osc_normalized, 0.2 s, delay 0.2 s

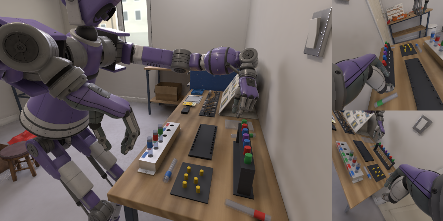R 376 -286 984, 0 0 -100, 87 50 0, 19, tips 15 30 125, 21 64 125, 4 64 125, -12 64 122. L 630 133 919, -24 -8 -97, -33 95 1, 15, tips 15 -26 125, 15 -68 126, 7 -43 74, -10 -40 66. Base. Camera 588 -564 1190, -31 88 -37, 95 32 -2

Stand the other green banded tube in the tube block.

[0.000, 0.000, 0.000, 0.000, 0.000, 0.000, 0.59, 0.000, 0.000, 0.000, 0.000, 0.000, 0.000, 0.000, 0.000, 0.000, 0.000, 0.000, 0.000, 0.070, 0.038, -0.143, 0.033, -0.118, 0.010, 0.71, 0.000, 0.000, 0.000, 0.000, 0.000, 0.000, 0.000, 0.000, 0.000, 0.000, 0.000, 0.000, 0.000, 0.000, 0.000]
